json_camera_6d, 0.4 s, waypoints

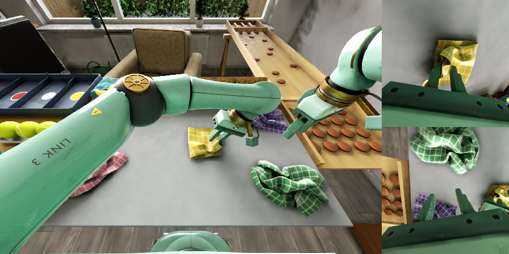R 301 11 365, 0 62 78, -92 31 -24, 46. L 92 44 477, -41 57 71, -91 -26 -32, 22. Base. Head 0 52. Camera 1205, 0 -62 -78
{"right": {"position": [0.301, 0.011, 0.365], "rotation": [0.392, 0.722, -0.570, -0.920, 0.308, -0.243], "gripper": 0.046}, "left": {"position": [0.092, 0.044, 0.477], "rotation": [-0.002, 0.783, -0.622, -0.910, -0.259, -0.323], "gripper": 0.022}, "base": [0.000, 0.000, 0.000], "head": [-0.002, 0.901]}

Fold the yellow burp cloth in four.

{"right": {"position": [0.301, 0.012, 0.365], "rotation": [0.392, 0.722, -0.570, -0.920, 0.308, -0.243], "gripper": 0.046}, "left": {"position": [0.101, 0.046, 0.474], "rotation": [-0.003, 0.786, -0.618, -0.911, -0.257, -0.322], "gripper": 0.022}, "base": [0.000, 0.000, 0.000], "head": [-0.003, 0.900]}
